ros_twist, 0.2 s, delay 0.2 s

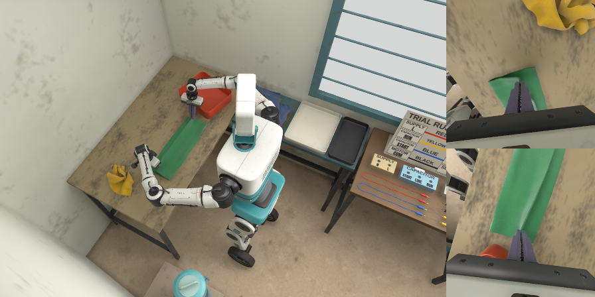R 581 -262 869, 1 19 -98, 98 19 4, 3. L 571 143 867, 2 -18 -98, 99 -13 5, 3. Base. Camera -298 722 2596, 29 -43 -85, -86 -50 -4

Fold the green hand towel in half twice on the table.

right_twist: {linear: {x: 0.032, y: 0.002, z: -0.036}, angular: {x: 0.00, y: 0.00, z: 0.00}}
right_gripper: {position: 0.005}
left_twist: {linear: {x: 0.041, y: 0.004, z: -0.036}, angular: {x: 0.00, y: 0.00, z: 0.00}}
left_gripper: {position: 0.005}
cmd_vel: {linear: {x: 0.000, y: 0.000}, angular: {z: 0.00}}
